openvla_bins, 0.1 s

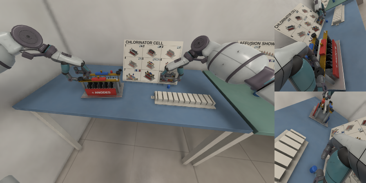R 227 -73 635, 1 76 65, -99 -11 13, 19, tips 25 31 133, 25 86 135, 9 54 93. L -335 -71 547, 0 76 65, -90 29 -33, 10, tips 26 -36 133, 27 -78 135, 9 -55 79. Camera 414, 0 -76 -65

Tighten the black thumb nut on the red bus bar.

128 128 128 128 128 128 41 128 128 128 128 128 128 128 128 128 129 129 127 126 131 131 0 128 128 128 128 128 128 128 128 128
